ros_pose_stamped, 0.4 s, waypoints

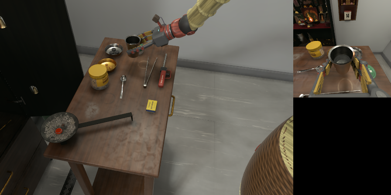R 872 94 1018, 58 64 -50, 74 -67 0, 60. Camera 94 557 1689, 54 -38 -75, -56 -83 1
pose: {position: {x: 0.8719, y: 0.0937, z: 1.0179}, orientation: {x: -0.792, y: -0.350, z: -0.457, w: 0.203}}
gripper: {position: 0.0602}

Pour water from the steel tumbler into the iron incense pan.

pose: {position: {x: 0.8505, y: 0.1119, z: 1.0210}, orientation: {x: -0.786, y: -0.366, z: -0.452, w: 0.212}}
gripper: {position: 0.0413}
